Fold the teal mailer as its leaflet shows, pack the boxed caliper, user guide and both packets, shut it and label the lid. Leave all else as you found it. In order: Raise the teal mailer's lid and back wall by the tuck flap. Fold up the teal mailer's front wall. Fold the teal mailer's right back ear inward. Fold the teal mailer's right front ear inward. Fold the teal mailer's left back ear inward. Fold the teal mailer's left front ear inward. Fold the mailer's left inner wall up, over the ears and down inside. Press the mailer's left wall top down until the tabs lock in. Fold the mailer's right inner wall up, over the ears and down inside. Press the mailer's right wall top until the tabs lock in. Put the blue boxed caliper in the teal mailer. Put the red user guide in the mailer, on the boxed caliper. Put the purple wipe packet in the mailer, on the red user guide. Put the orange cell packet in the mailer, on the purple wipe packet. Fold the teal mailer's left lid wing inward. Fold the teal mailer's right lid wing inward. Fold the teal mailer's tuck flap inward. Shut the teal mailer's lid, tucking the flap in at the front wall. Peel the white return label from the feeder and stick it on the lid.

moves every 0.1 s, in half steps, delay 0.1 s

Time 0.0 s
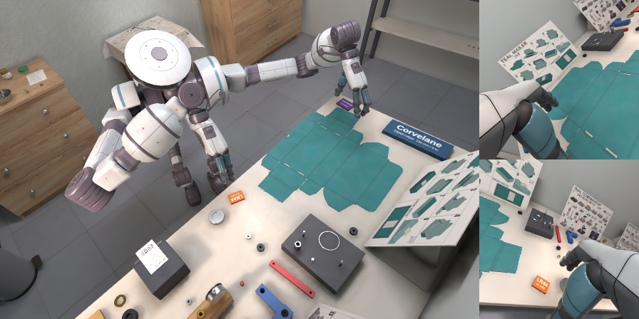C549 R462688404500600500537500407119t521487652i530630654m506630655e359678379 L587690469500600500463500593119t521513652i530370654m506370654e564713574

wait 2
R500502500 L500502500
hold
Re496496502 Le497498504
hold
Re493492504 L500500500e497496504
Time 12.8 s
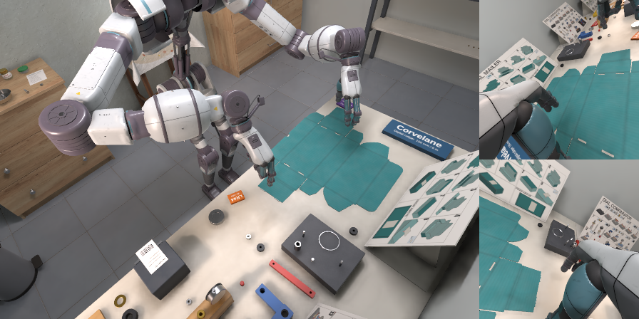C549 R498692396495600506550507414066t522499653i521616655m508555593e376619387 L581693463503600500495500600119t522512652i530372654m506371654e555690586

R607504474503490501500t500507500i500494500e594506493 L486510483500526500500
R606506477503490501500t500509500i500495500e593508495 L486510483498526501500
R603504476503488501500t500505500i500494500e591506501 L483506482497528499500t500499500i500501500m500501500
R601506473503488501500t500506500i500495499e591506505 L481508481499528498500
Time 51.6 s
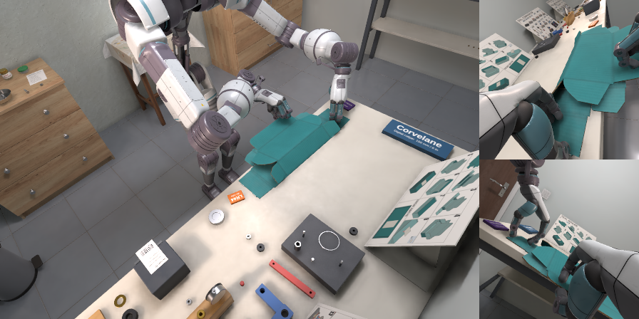C549 R526724489538585464559448439000t522546635i527572631m509556579e456666419 L581720490500600501514499599046t520475652i530411653m506406654e547691616

R521432484512504518500e498464476
R530410479516504521500e503450471
R534406475516504521500e501450472
R538410466518504520500t508525480i501490499e495452469
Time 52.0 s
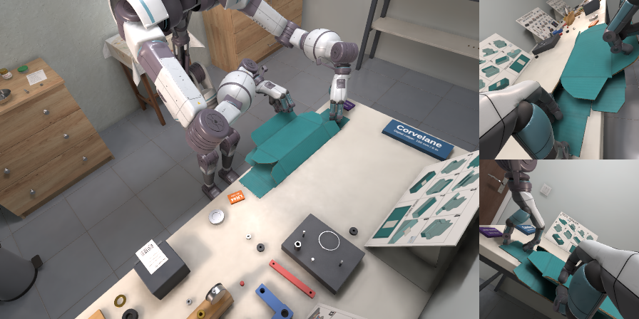C549 R528711487530590470562457434000t523549633i527571633m509556579e455659414 L581720490500600501514499599047t520475652i530411653m506406654e546691616

R542416455517504518500t506521483i502487495e489450467
R546420446517502518500i503485492e486450466
R552424440517502518500e486450469
R557432433517504518500e485452472
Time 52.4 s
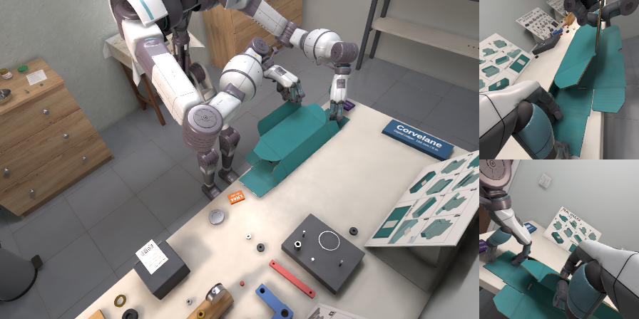C549 R535691479519596480565473429000t526555629i527574637m509556579e453649407 L581720490500600501513499599047t520475652i530410653m506406654e546691616

R563436427516502517500e487452475
R567450426516502517500e489460479
R569462426517500516500t505517486i503484492e494468485
R572474427517500516500e500474491
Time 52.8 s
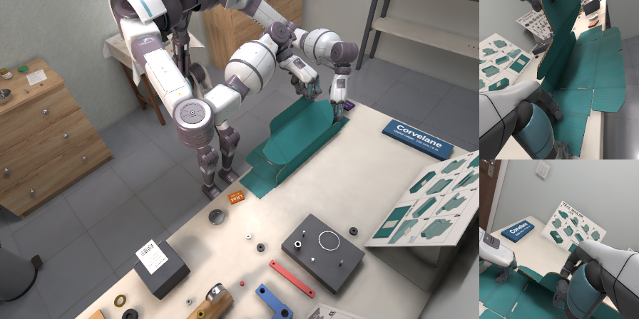C549 R546677466507599491566489426000t526555628i527574636m509556579e451639402 L581720490500600501513499599047t520475652i530410653m506406654e546691616

R571486430517500516500t503513491i502488495e505480497
R558494444514500513500t501505497i500496498e507486501
R542500459509500509500t499499500i499500500e505492502
R529504473505500504500t500499500i500501500e504496500
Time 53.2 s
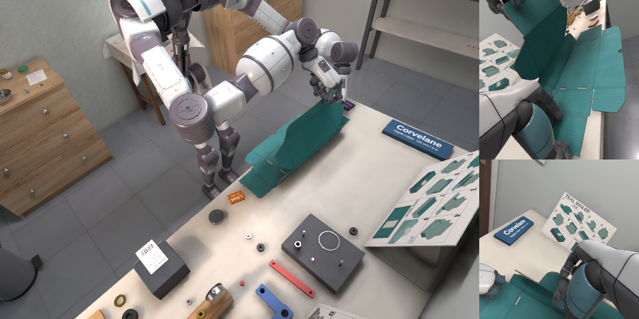C549 R558671453497600503566505425000t526555628i527574636m509556579e452633401 L581720490500600501513499599047t520475652i530410653m506406654e546691616

R522504481504498503500
R519498485504498503500t500499500
R517482484504500503500t500498500i500502500
R515454485504500503500t500491501i499506499m500499503
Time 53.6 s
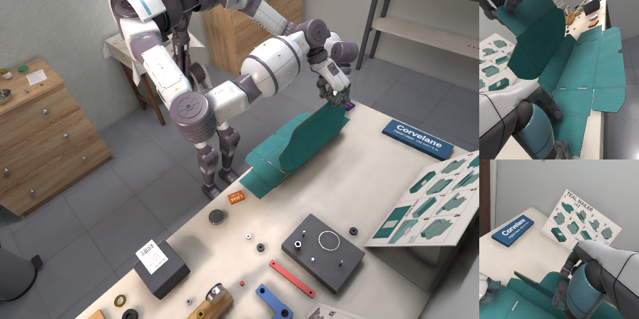C549 R562670449494600507566509426000t526553628i527575637m509556579e453632401 L581720490500600501513499599047t520475652i530410653m506406654e547691616

R513434486t499486503i499508499m500498508
R509452491501500502500t499483505i499509499m500498509
Rt499485504i499509499m500499509
Rt499490503i499505500m500500506
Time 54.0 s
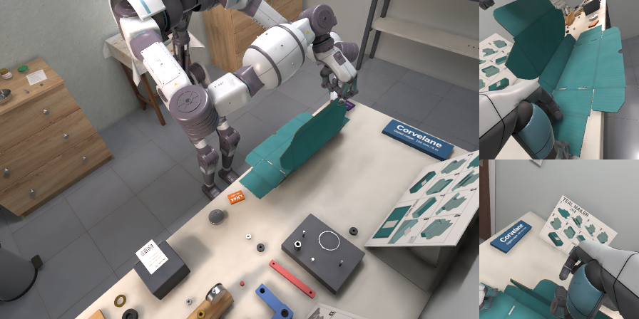C549 R563659447493599508566511426008t525540631i526583636m509554586e454627401 L581720490500600501514499599047t520475652i530410653m506406654e546691616

R505504497t499495500i499501500
Ri500499500m500501502
hold
hold
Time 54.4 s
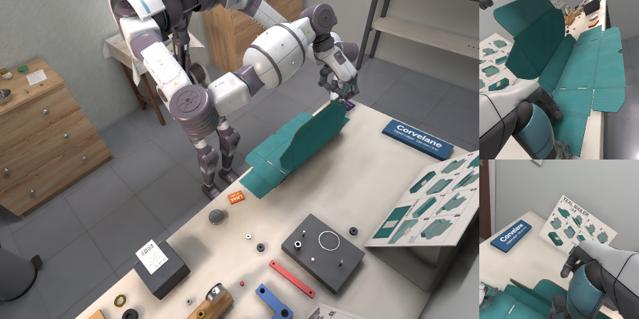C549 R563659447492599508566511426021t524530633i525588635m509555592e454627401 L581720490500600501514499599047t520475652i530410653m506406654e547691616

R508504498
hold
hold
hold
R461510496492500493500e462500480 L494498492500508500500
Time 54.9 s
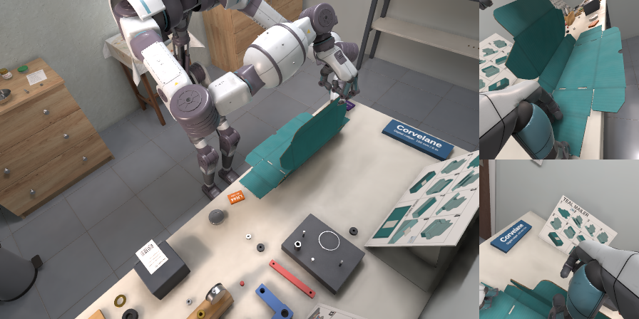C549 R564659447492599508566511426021t524530633i525588635m509555593e455627401 L581720490500600501514499599047t520475652i530410653m506406654e547691616

R420514495483502486500t500499500e426506465 L484468483500518500500
R399514498482502483500e415510464 L469456464497528499500t500505501i500494501m500497501
R395512504482500483500e420512470 L457464453497534499500t500502500i500499500m500499500
R404532508483500484500e427522478 L450482450501536502500t500504500i500496500m500496500
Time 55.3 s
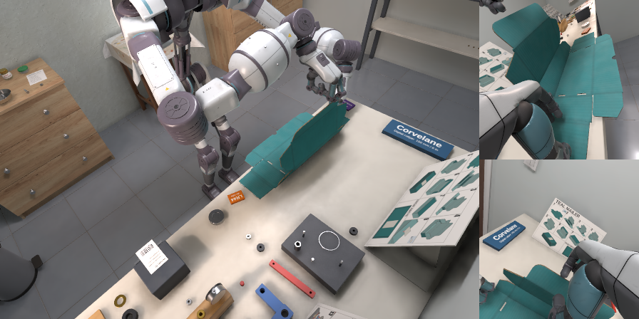C549 R551660446501600498566498425021t524529633i525588635m509555593e443628396 L578715486501600500525500597054t521479653i530405654m506405654e550689612

R421550509483500486500e435528485 L455488447501534502500t500501500i500499500m500499500
R435568510485500490500e446536493 L458492443500534500500t500504500i500496500m500496500
R441586513486500491500e452548499 L453500441499532498500t500501500i500499500m500499500
R444588514487500489500e456550503 L447502435494530494500t500504500i500496500m500496500
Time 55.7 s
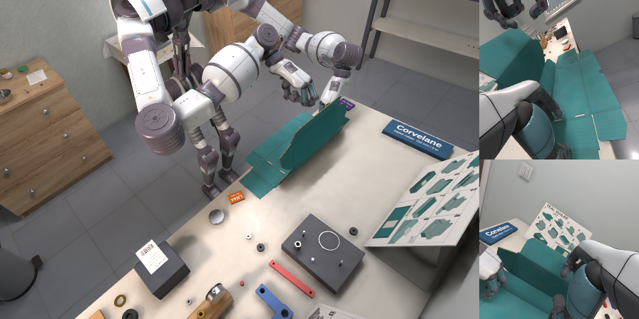C549 R533669447513598486565481426021t524529633i525588635m509555593e428634392 L568711475501600500550500587060t521482654i530402654m506402654e554689598

R445586516487500489500e460550506 L444508430494528492500t500501500i500499500m500499500
R444588519487500489500e462552509 L442520427493526490500t500504500i500496500m500496500
R448586521487500489500e466552514 L450522427491524491500t500501500i500499500m500499500
R452586526487500489500e477556517 L459524440492520493500t500504500i500496500m500496500
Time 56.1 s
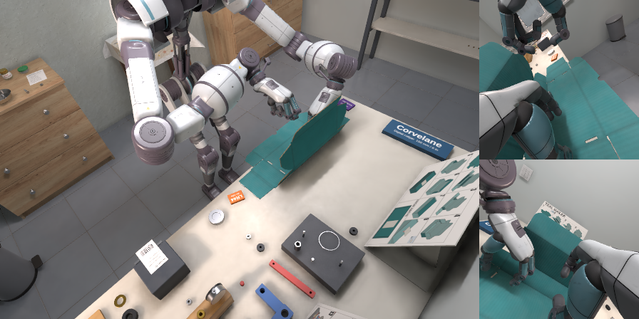C549 R522687450522595476563468429021t524529633i525587635m509555593e419644393 L557713459506600495567500574066t521485653i530399654m506399654e553692583

R458584536485500490500e492562523 L469526460494514494500t500507500i500493500m500494500
R465580548485500490500e510566531 L482526480t501510500i500490500m500490500
R472576558487500489500e521566539 L494526492t501511500i500490500m500489500
R481584558492500493500e524568541 L500534500t500511500i500490500m500489500
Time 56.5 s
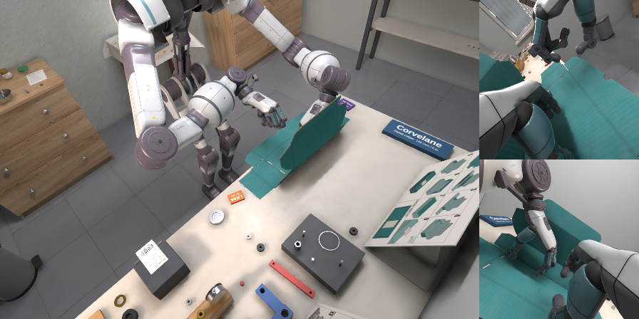C549 R513704456530589466559455433021t524529633i525587635m509555593e417657397 L550717449510599490575499567081t521492654i530391655m506391654e551694575

R490584549e522560541 L502530499t500511500i500490500m500490500
R495558528e511538526 L502526499t500508500i500489500m500492500
R499522507500500500500e505514509 L499526498504500498500i500488499
Re501500502 Li501493499
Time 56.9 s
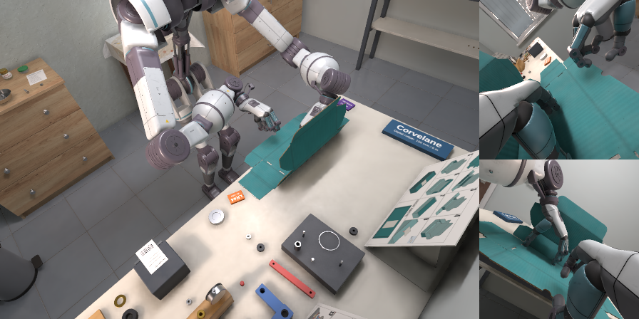C549 R510720467533587463558450435021t524529633i525587635m509555593e421669405 L550720450508599488575502567108t521507654i529379655m506378655e549695576

Lt500502499
hold
Li501499500m500497501
R502500499 Li501500500
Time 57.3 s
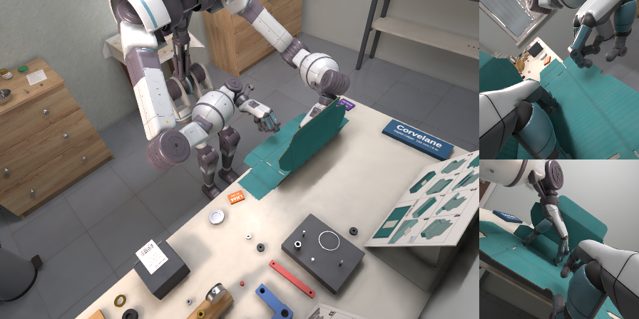C549 R510720467533587462557450435021t524529633i525587635m509555593e421669405 L550721449509599488575501566113t521509653i529373654m506378654e549695575

R499500498 Lt501499500m500497501
R499500498 Li501501500m500496501
Lt501499501i501502500
hold
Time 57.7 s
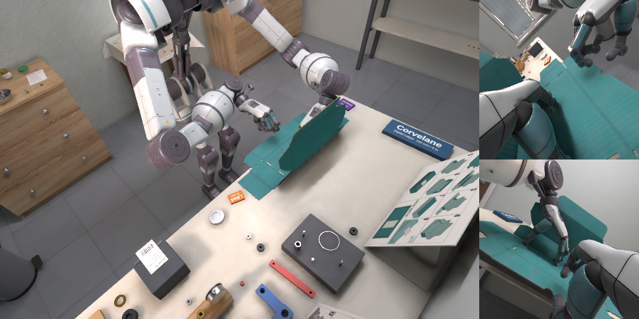C549 R510720467533587463557450435021t524529633i525587635m509555593e421669405 L550721449509599488575502566113t521509652i530373654m506378654e549695576

Li501503501m500495501
L502520499t501499500i501503501
L502522499m500494501
Li501504501
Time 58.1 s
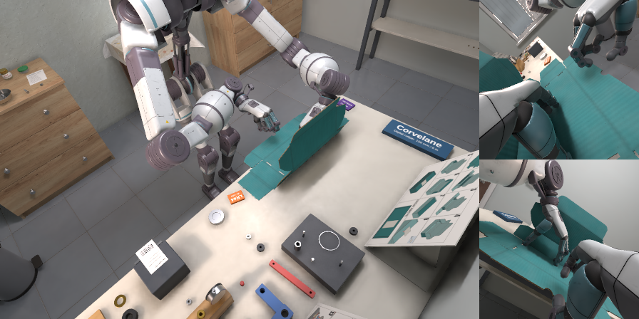C549 R510720467533587463557450435021t524529633i525587635m509555593e421669405 L550721449509599488575501567112t521508653i530374654m506378654e549695576

Lm500493501
Li500505501
Lm500492501
Lt501498500
R502510492 L499524498m499492500
